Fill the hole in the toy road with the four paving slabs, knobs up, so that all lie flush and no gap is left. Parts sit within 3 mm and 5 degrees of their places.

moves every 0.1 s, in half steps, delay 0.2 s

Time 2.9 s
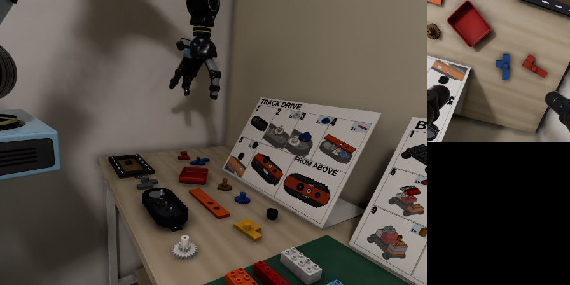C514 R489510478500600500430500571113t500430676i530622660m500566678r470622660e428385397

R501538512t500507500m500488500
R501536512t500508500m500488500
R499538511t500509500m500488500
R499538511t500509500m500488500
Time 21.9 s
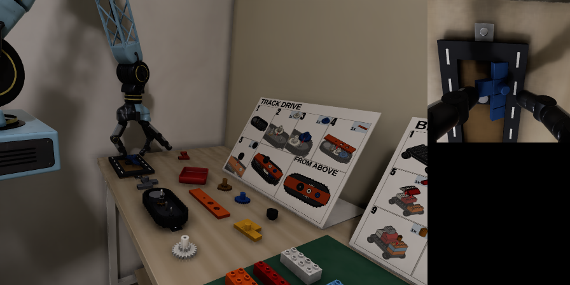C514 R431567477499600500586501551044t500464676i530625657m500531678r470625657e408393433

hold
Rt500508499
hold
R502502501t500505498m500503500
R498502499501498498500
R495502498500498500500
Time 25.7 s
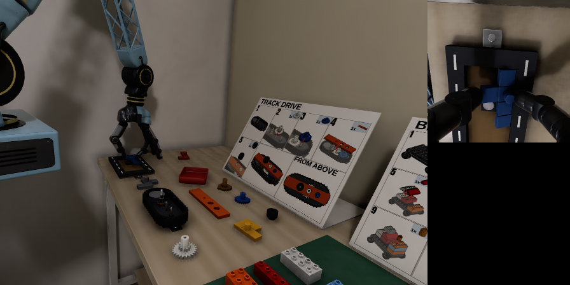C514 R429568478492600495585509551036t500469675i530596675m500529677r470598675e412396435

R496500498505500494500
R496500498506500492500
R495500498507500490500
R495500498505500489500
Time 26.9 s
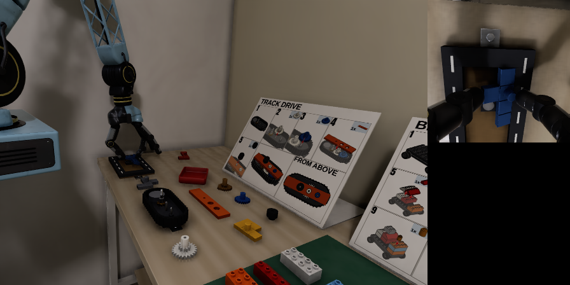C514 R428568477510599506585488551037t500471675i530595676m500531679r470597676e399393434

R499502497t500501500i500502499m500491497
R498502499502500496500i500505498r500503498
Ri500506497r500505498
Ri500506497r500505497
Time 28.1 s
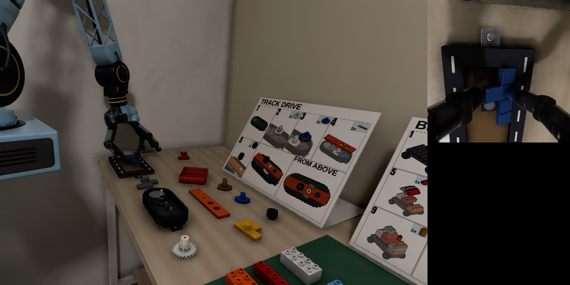C514 R427568477515598509584483551037t500470675i530600673m500530677r470601673e392392435

R502490501498500505500t500497500m500501500
R504488502498500505500t500497500i500506497r500505497
R505486502497500507500t500497500i500513492m500502500r500514491
R508486501495500506500t500497501i500516490r500516490
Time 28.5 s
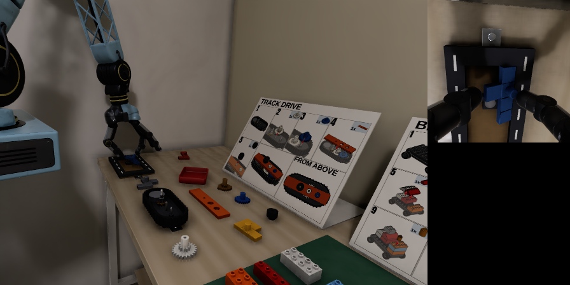C514 R427566477513599508585485551040t500468675i530600673m500531677r470601673e393392433

R512490503494500508500i500514490m500502501r500515490
R513492506496500509500i500510493r500511491
R519494506496500509500i500508494r500508494
R519498506496500509500
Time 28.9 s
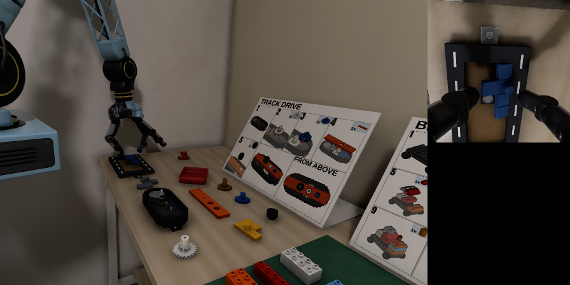C514 R429564477508600504585491551045t500465676i530616663m500533678r470618663e398391431

R516500507495500506500i500505496r500503497
R515504505496500505500r500501499
R512502503498500505500
R508504501
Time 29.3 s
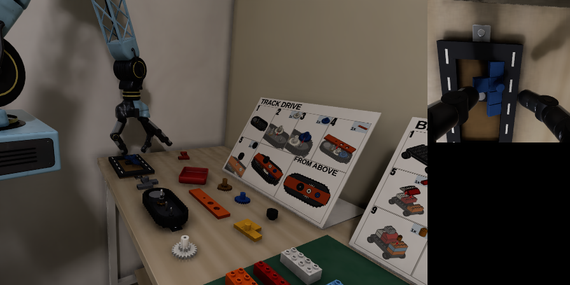C514 R432564478503600501586497552046t500464676i530623658m500534678r470624658e404391431

R504504502498500504500
hold
R502502501
hold
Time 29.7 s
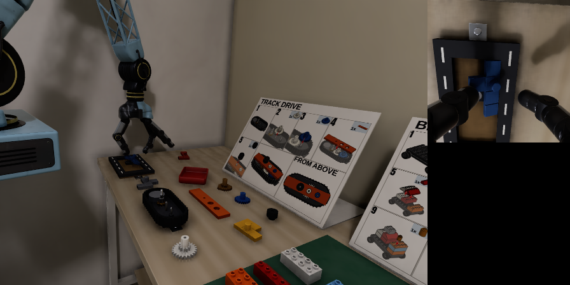C514 R433564479500600500586500552046t500464676i530625657m500534678r470625657e407392432

hold
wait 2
R500502500
R498504499
R498506499
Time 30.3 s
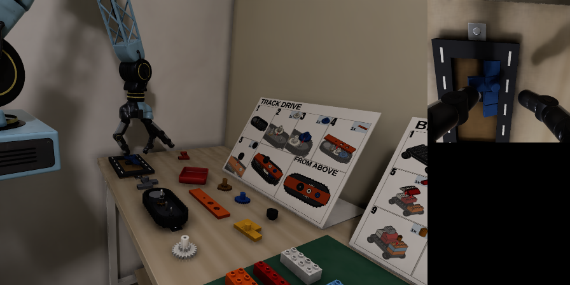C514 R433565479500600500586500552046t500464676i530625657m500534678r470625657e407393432

hold
R500504500
R498504499
R499506497
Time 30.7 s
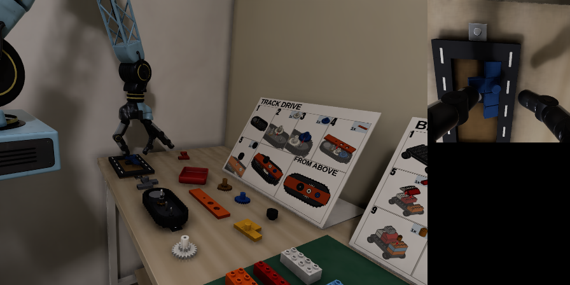C514 R433565479500600500586500552046t500464676i530625657m500534678r470625657e408393433

R499506497
R498508499t500499500
R498508499
R498508499t500498500
R498510499
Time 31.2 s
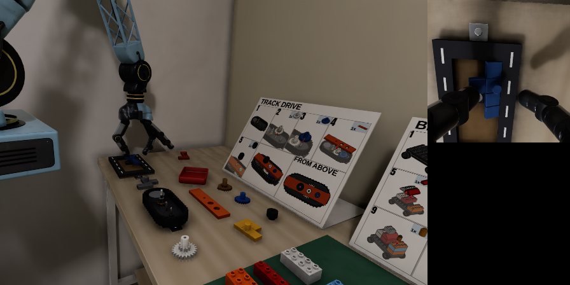C514 R433566478499600500586501552045t500465676i530625657m500534678r470625657e408393433

Rt500497501
R498512499
Rt500496502
Rt500495502
R500512500
Rt500494503
Rt500493503
hold
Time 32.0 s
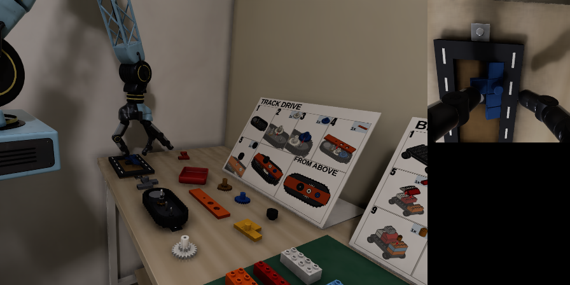C514 R433566478499600499585502552044t500467675i530625657m500534678r470625657e408394433

Rt500493503
Rt500492503
R498514499
hold
R496516498t500491503
Rt500491502
R497516497
hold
Rt500490503
Rt500489503
Rt500493502
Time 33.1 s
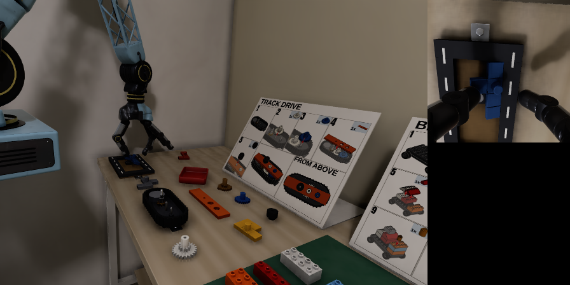C514 R433566478498600499585502552044t500466675i530625657m500534678r470625657e409394433

R498502499t500503499
Rt500506498
Rt500506498
hold
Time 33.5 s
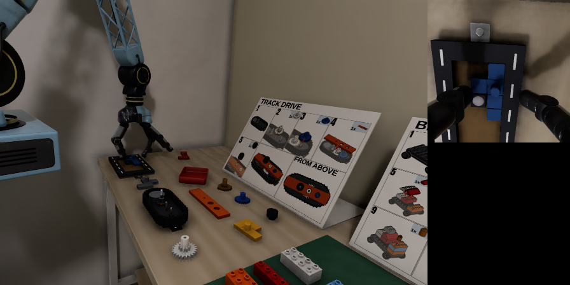C514 R432568478499600500586501552053t500458678i530625657m500534678r470625657e408394435

hold
R500498500
R500496500
R501490498
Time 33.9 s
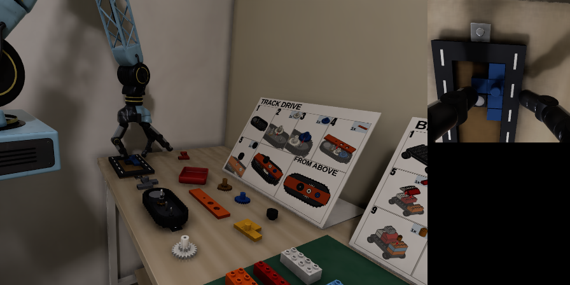C514 R432568478500600500586500552047t500463676i530625657m500534678r470625657e408394435

R503482493
R507474484501502498500
R513470471t500502500m500498500
R521470454501502498500t500506500m500494500
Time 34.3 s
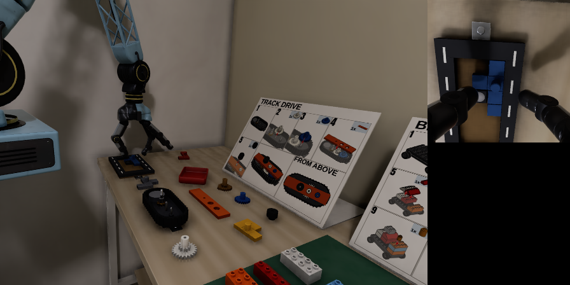C514 R433565477500600500586500552047t500463676i530625657m500534678r470625657e407393433

R530472439501504498500t500509500m500491500
R537478424502504496500t500510500m500495500
R540484417502504496500t500505500m500494500
R542492413m500499500
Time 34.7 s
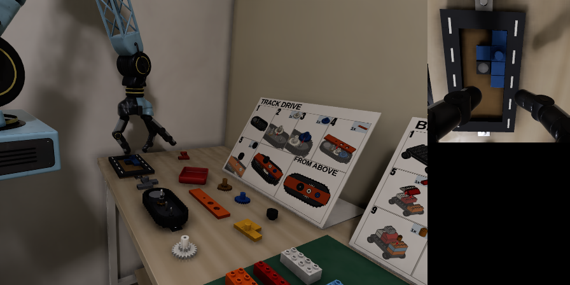C514 R437560468502600501587498550035t500469676i530625657m500528678r470625657e407388424

R544496412501504498500t500503499i500498502m500494498r500498502
R543502414500504496500t500502500i500501500m500498500r500501500
R541508415500504496500t500502499i500499500m500497499r500500501
R534512434t500504499i500496503m500494499r500496503
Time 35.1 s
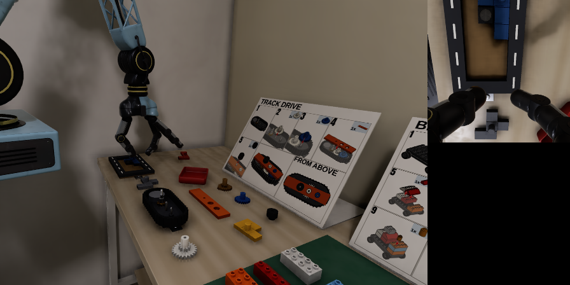C514 R446558450503600503588496548027t500473676i530624657m500523677r470624657e410384413

R521508463t500501500i500500499m500500501r500499500
R507502490498502499500t500501500i500503497m500498500r500501500
Rt500499501i500507494m500503501r500503497
hold
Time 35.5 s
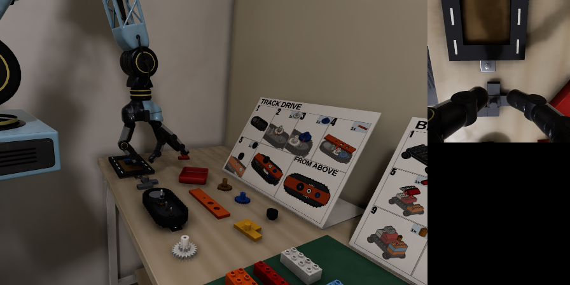C514 R451560439505600503588494546021t500476675i530618663m500520678r470622659e414384408

Ri500504497r500501499
Ri500503497
hold
hold
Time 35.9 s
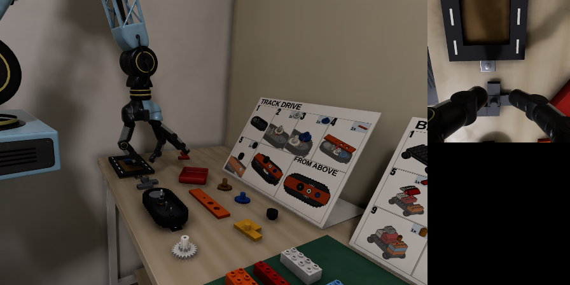C514 R451559440505600502589494546024t500475676i530623658m500522678r470624657e413384408

Re492504490
Re486508483
Re482512476
R500498500e480512476
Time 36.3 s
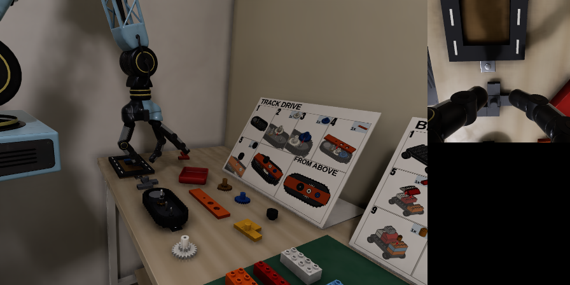C514 R451560440505600502589494546024t500475676i530625657m500522678r470625656e413384408

Re478516470
Re474520466
Re473524463
R500498500e471526458
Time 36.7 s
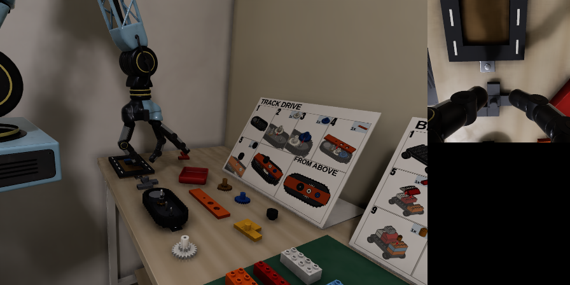C514 R451559440505600502589494546024t500475676i530625657m500522678r470625656e409387403

Re472530456
Re472532454
Re472534454
Re474536455
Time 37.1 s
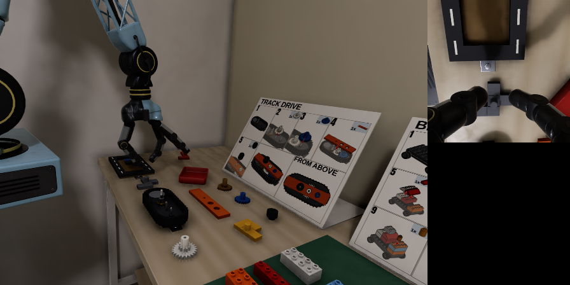C514 R451559439505600502589494546024t500475676i530625657m500522678r470625656e404392395

Re475538458
Re475538458
Re477540459
Re479540460
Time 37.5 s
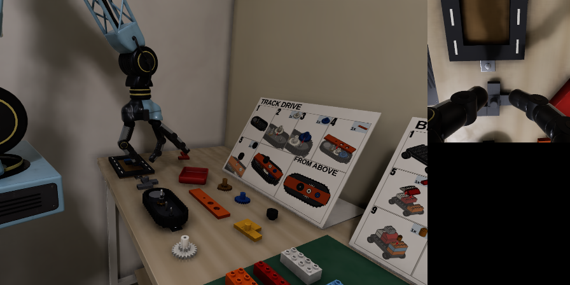C514 R451559440505600502589494546024t500475676i530625657m500522678r470625656e398399386

Re478542461
Re480544462
R501502498e480544462
Re482542468
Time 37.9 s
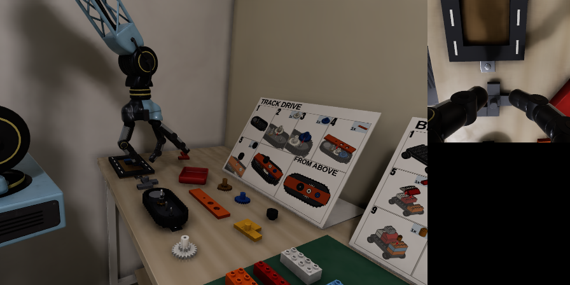C514 R451559440505600502589494546024t500475676i530625657m500522678r470625656e394407378

Re486536474
Re488530479
Re491524485
Re492520488
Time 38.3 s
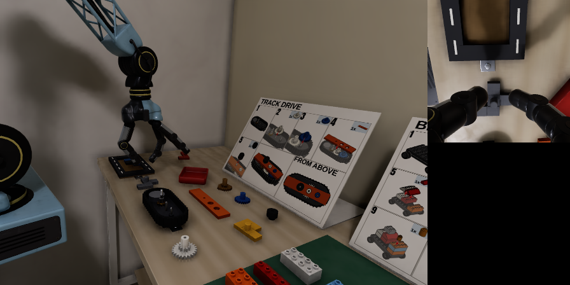C514 R451559439505600502589494546024t500475676i530625657m500522678r470625656e390416371

hold
R500502500e496510494
hold
hold
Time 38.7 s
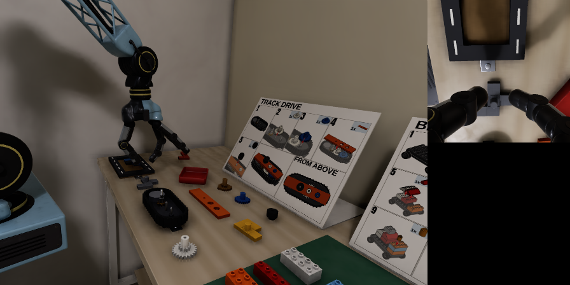C514 R451559439505600502589494546024t500475676i530625657m500522678r470625656e388420368

hold
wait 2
R501502498
R502502495
R505504489
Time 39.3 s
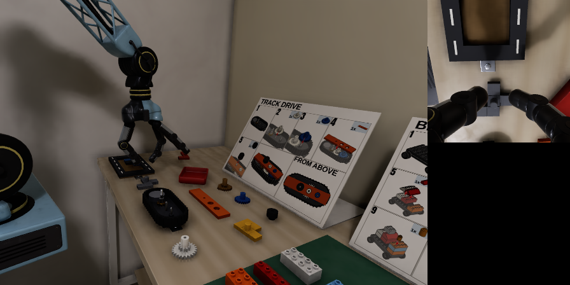C514 R451559440505600502589494546024t500475676i530625657m500522678r470625656e388420368

R506504481501500498500
R509508476
R511512472501502498500
R513516471
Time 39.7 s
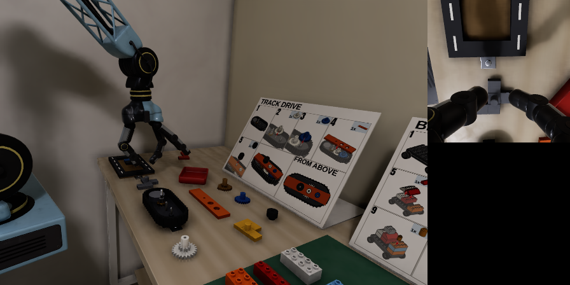C514 R452560438505600502589494546024t500475676i530625657m500522678r470625656e388421367

R512524473501502498500
R510530478
R506532487
R501528492501500498500
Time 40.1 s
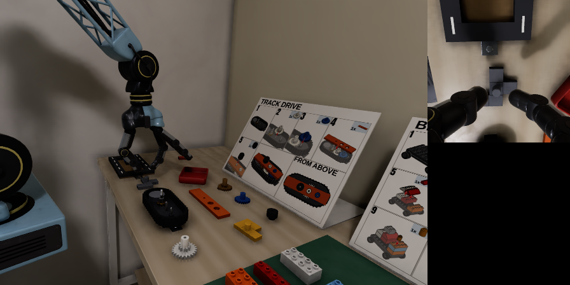C514 R454563432506600503589493545024t500475676i530625657m500522678r470625656e388421366

R500522496
R500516500
hold
R500504500
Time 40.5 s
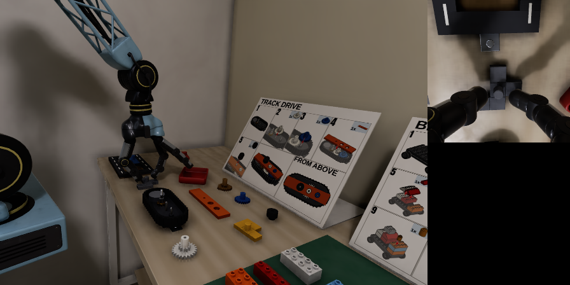C514 R455569430507600503589492545024t500475676i530625657m500522678r470625656e390420369

R500502500
R500502500
hold
hold
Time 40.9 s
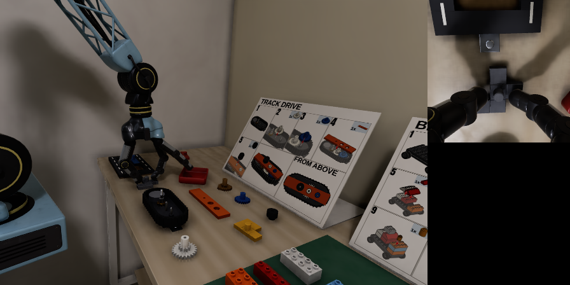C514 R455570430507600504589492545024t500475676i530625657m500522678r470625656e390420370

Rt500501500m500499500
R500502500t500504499i500497503m500496499r500498503
Ri500493506r500496504
Ri500493506m500496499r500494505
Rm500497499r500492506
Rt500502500i500495504r500492506
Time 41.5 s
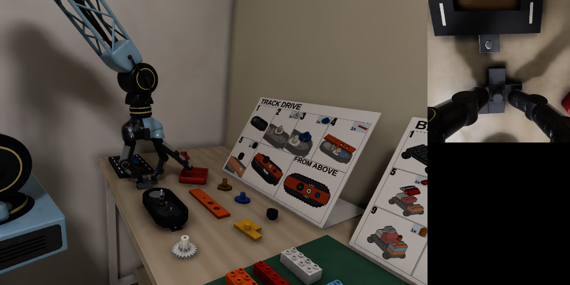C514 R455570430507600504589492545020t500477676i530623659m500520677r470623658e390420371

Ri500495504m500498500r500493505
Rr500495504
Rr500496503
Rt500501500m500498500
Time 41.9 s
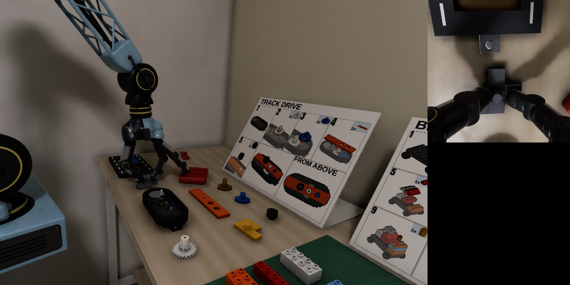C514 R455571430507600504589492545015t500479675i530616665m500518677r470614665e390420371

Rt500502500
hold
Rm500498500
Rt500502499
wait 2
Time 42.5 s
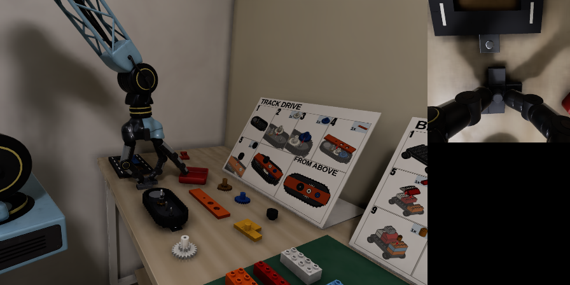C514 R455570430507600504589492545011t500481675i530613666m500515677r470611668e390420371

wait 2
R499500502
hold
R500498500m500498500
R500496500
R500492500
R500490500t500502500m500498499
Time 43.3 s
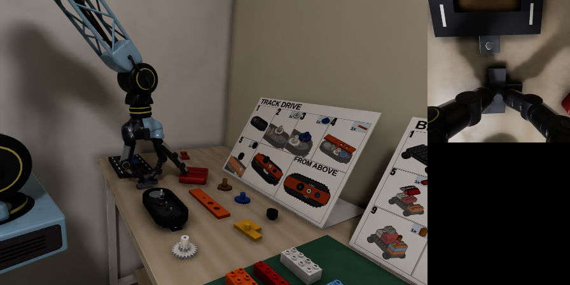C514 R455570430507600504589492545011t500481675i530613666m500515677r470611668e390420370

R502490501
R502494501
hold
Rm500497499
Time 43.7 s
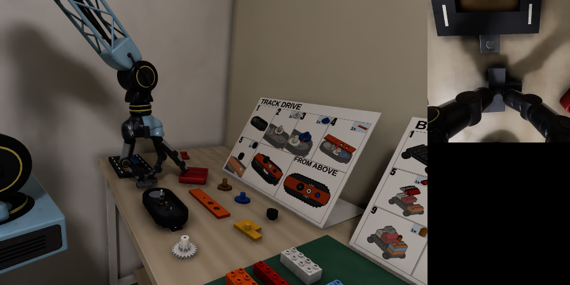C514 R455569430507600504589492545010t500481675i530613666m500515677r470611668e389420369

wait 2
R500498500500498500500
R498498499500496500500
R498494499500490500500
R500492500500482500500
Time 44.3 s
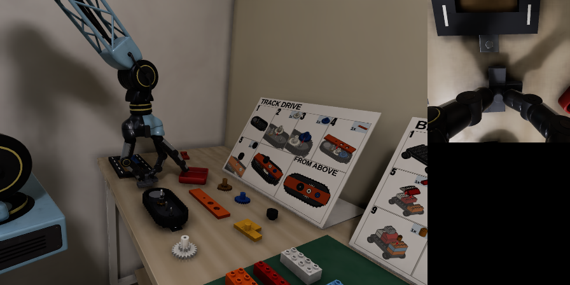C514 R455568430507600504589492545010t500481675i530613666m500515677r470611668e389420369

R498488504500472500500
R496486509500464500500
R491484516498460499500
R488482521499460497500
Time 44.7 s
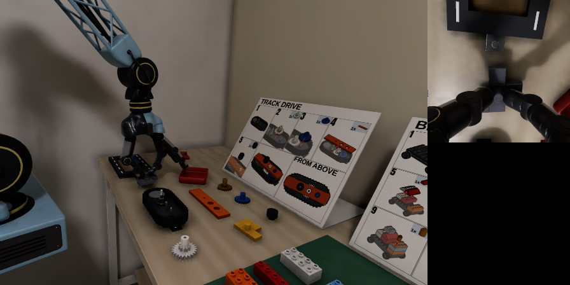C514 R455567431507600505581492558010t500481675i530613666m500515677r470611668e389420367

R481484527501460498500
R477486531500460500500
R474490537500460500500
R474492539500460500500
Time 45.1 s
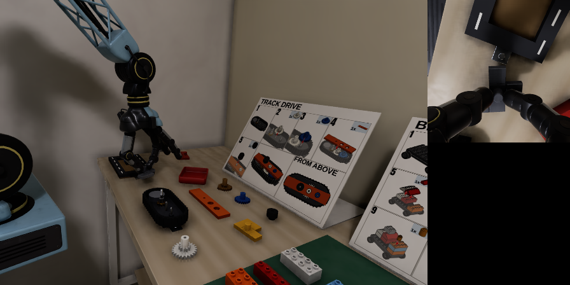C514 R452563435507600506562491578010t500481675i530613666m500515677r470611668e387421365

R474494539500460500500
R474496539500460500500
R473498540501460498500
R474498539501460498500
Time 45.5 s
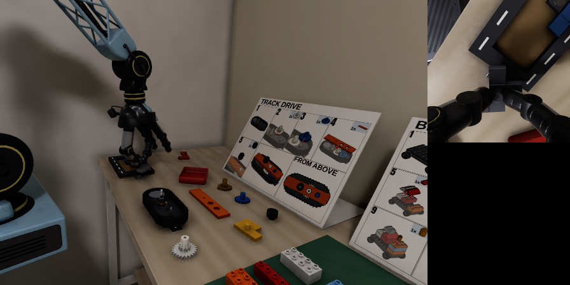C514 R447562443505600507537492592010t500481675i530613666m500515677r470611668e388421366

R473500540500460500500
R475502539500460500500
R474504539500460500500
R475504535501460498500
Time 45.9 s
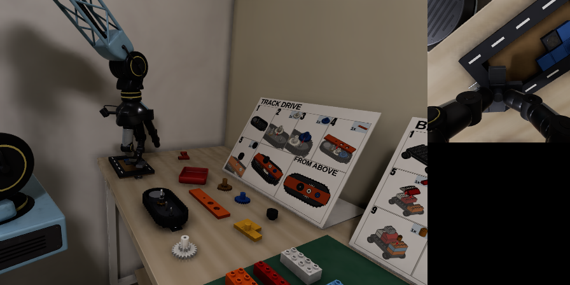C514 R441562451504600508510492599010t500481675i530613666m500515677r470611668e389420369

R479506532501460498500
R483506527500460500500
R487506523500460500500
R489508519500462500500
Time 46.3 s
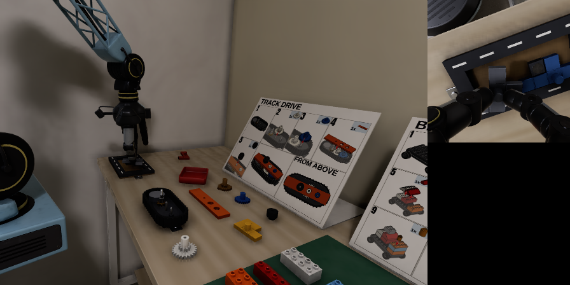C514 R437563458503600509482492598010t500481675i530613666m500515677r470611668e390420373

R493508510501468498500
R496506505500474500500
R497504501500484500500
R500502500500492500500
